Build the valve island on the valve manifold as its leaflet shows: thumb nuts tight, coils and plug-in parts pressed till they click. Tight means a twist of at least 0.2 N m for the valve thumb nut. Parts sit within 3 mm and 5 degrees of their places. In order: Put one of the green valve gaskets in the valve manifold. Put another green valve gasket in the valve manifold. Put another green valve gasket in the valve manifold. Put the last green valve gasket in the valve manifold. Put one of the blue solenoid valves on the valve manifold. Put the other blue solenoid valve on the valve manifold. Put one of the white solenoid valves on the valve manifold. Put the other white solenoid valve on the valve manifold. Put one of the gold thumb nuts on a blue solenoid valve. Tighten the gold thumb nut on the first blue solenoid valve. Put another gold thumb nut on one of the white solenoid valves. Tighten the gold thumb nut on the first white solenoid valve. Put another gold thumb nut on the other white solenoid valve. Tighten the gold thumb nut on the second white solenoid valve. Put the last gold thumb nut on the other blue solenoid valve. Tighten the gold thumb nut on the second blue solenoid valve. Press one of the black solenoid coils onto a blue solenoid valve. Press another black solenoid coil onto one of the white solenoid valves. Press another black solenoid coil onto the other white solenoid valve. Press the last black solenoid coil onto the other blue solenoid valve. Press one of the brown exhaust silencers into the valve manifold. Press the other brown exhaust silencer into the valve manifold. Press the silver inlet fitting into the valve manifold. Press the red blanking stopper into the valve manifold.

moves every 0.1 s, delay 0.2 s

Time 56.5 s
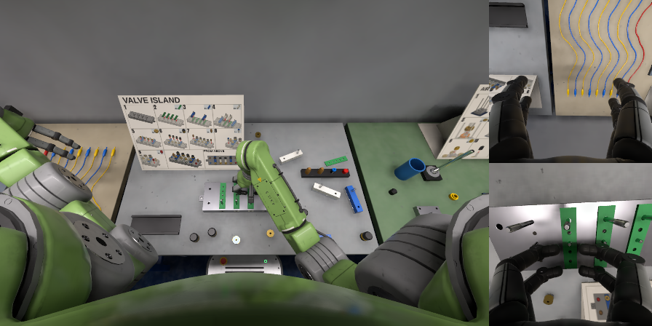C562 R505679316501600501400501501027t518478630i518520630m482521630r482479630e545633251 L355625325500600500400500501126t518574647i518426647m482426647r482574647e412588278 E500562

R524481519500498500500t500483515i500517515m500517515r500483515
R537486528499496500500t500484511i500518511m500518511r500482511
R547490534500495500500t500484505i500517505m500517505r500483505
R553493535500495499500t500484501i500517501m500517501r500483501
R555495533500494499500t500486500i500513500m500513500r500487500
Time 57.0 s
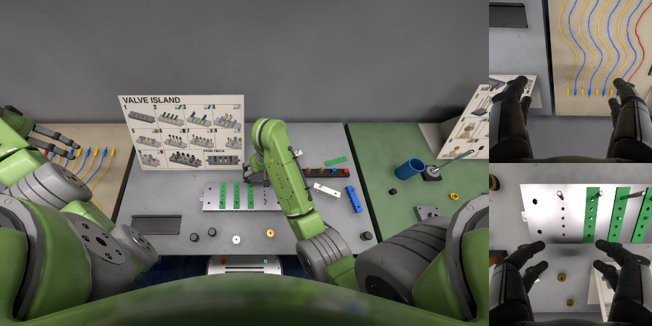C562 R518668326500600500400500496081t518452646i518549646m482548646r482451646e544627256 L356625325500600500400500501126t518574647i518426647m482426647r482574647e412588278 E500562

R557497530501494499500t500492500i500507500r500493500
R558499527501495499500
R560501524501495499500
R562503521501494499500
R562504519501494499500
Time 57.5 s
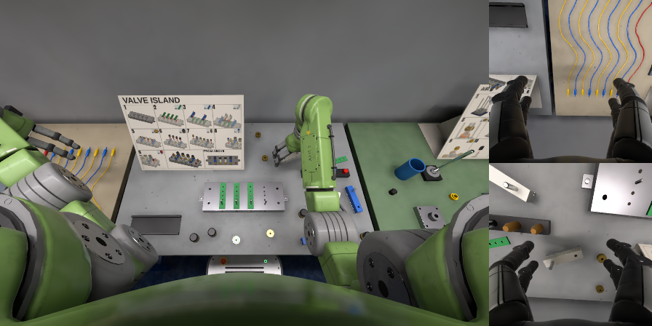C562 R548667343500600500401500486112t518436647i518564647m482564646r482436647e548622267 L355625325500600500400500501126t518574647i518426647m482426647r482574647e411588278 E500562

R562505517501494499500
R562507513501495499500e521493520
R559509509501495499500e522493516
R550512506501496499500
R538514503501497499500
